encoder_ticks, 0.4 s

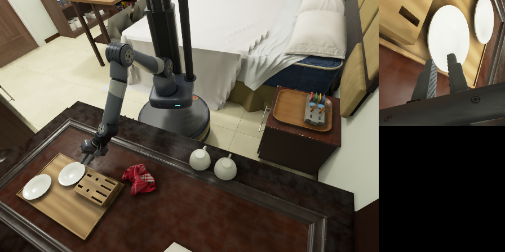R joints 19 55 77 -80 29 17, 632 -315 183, 40 -65 -64, 34 -55 77, 18. Torso joints 165. Base. Camera 1096 300 996, -65 -11 -75, -8 99 -8
2269,2674,2922,1132,2382,2236,18,165,0,0,2048

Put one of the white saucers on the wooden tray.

2280,2718,2897,1094,2371,2271,18,165,0,0,2048
